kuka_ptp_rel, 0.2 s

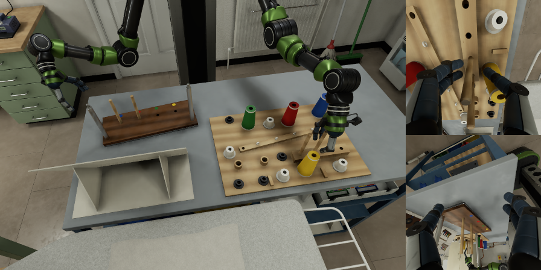R joints 70 21 103 46 -104 159, 346 -602 96, 14 39 -91, -94 33 0, 110, tips 0 -65 146, 12 62 147, -12 63 147. L joints 7 54 48 14 -65 158, 815 279 101, 0 0 -100, 97 -24 0, 36, tips 0 27 145, 12 -26 146, -12 -27 146. Torso joints 597. Base. Camera 1207 -209 813, -59 10 -80, 21 98 -4

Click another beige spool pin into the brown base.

R: GRIP(110.3)
L: PTP_REL {A1 0.05, A2 -0.13, A3 0.01, A4 0.05, A5 0.11, A6 -0.09}
